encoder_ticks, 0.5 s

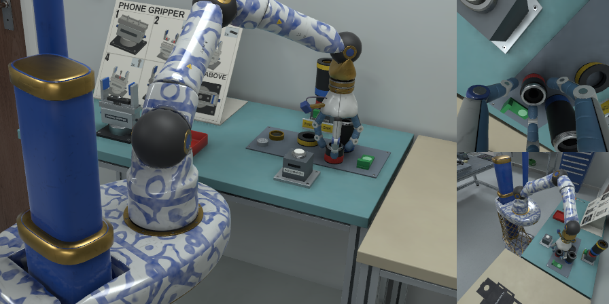R joints 150 -53 121 89 48 67 -71, 570 -58 892, -1 -1 -100, 85 53 -2, 55, tips 0 -36 146, 31 18 147, -31 18 146. Torso joints 506. Base. Camera -692 -869 1619, 65 61 -45, 69 -73 2
3750,1440,3425,3059,2591,2806,1242,55,0,-36,146,31,18,147,-31,18,146,506,0,0,2048

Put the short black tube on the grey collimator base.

3743,1427,3409,3060,2610,2811,1232,38,0,-28,146,24,14,147,-24,15,146,505,0,0,2048
